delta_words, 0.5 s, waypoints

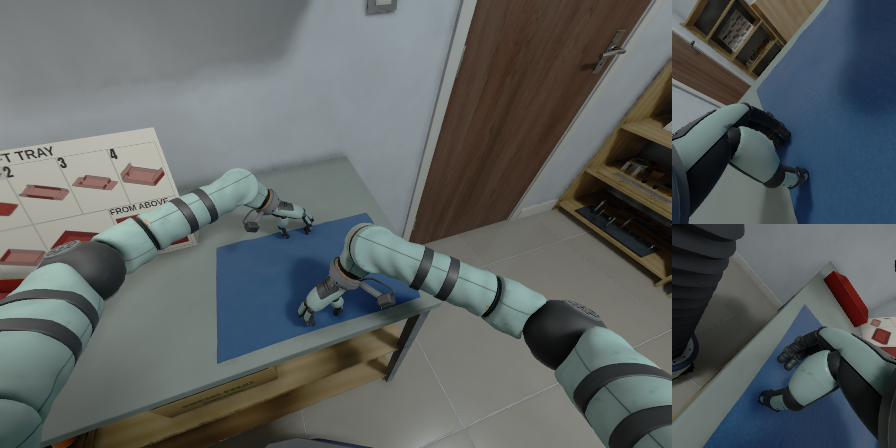R -38 521 228, 0 100 0, -95 0 -32, 40, tips 13 13 105, 18 66 105, 3 65 105. L -120 521 461, 0 100 0, -94 1 -33, 41, tips 12 -12 105, 18 -66 105, 4 -66 105. Base. Head 8 36. Camera 1314, -2 73 69, 100 3 0

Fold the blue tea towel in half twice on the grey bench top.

R down 3 away 1 tipaway 0 close 10t500505500i500495500m500495500 L right 1 down 4 tipaway 0 close 10t500495500i500505500m500505500
